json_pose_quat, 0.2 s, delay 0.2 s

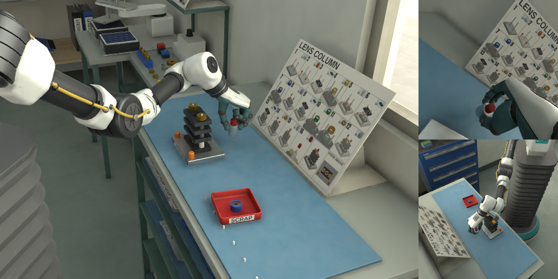R 626 -408 942, 0 0 -100, 64 -76 0, 21, tips 15 28 124, 24 63 125, 6 64 125, -10 40 60, -21 40 54. Base. Camera -526 -709 1593, 82 27 -51, 31 -95 1
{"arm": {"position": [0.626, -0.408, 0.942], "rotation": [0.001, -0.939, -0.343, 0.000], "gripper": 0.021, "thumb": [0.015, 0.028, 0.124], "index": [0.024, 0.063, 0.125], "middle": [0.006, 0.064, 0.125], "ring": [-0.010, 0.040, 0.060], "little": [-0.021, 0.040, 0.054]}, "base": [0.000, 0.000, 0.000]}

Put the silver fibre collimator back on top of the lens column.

{"arm": {"position": [0.604, -0.379, 1.028], "rotation": [0.001, -0.939, -0.345, 0.000], "gripper": 0.006, "thumb": [0.016, 0.041, 0.121], "index": [0.023, 0.057, 0.123], "middle": [0.006, 0.057, 0.122], "ring": [-0.010, 0.041, 0.057], "little": [-0.021, 0.041, 0.052]}}
